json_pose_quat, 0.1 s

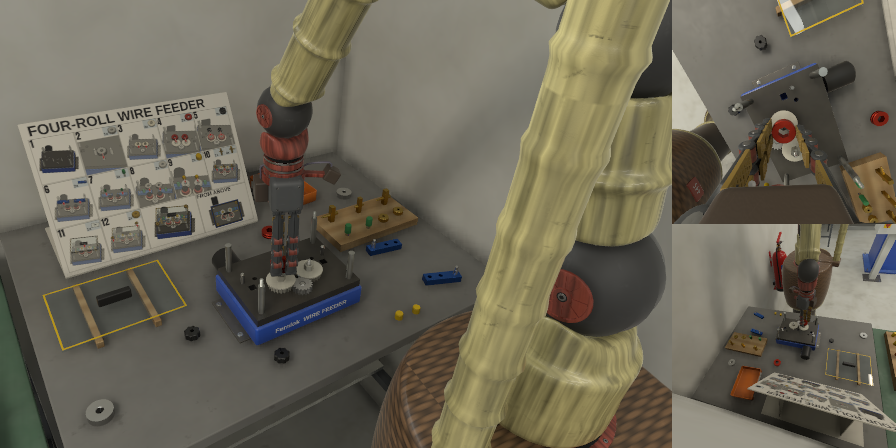R 490 136 129, 0 0 -100, 98 -22 0, 37. Base. Camera -198 441 726, 71 -42 -57, -46 -88 8
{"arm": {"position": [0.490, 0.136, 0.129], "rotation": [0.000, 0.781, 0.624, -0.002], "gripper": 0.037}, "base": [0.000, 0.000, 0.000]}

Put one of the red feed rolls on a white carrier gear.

{"arm": {"position": [0.490, 0.136, 0.125], "rotation": [0.001, 0.781, 0.624, 0.000], "gripper": 0.028}}
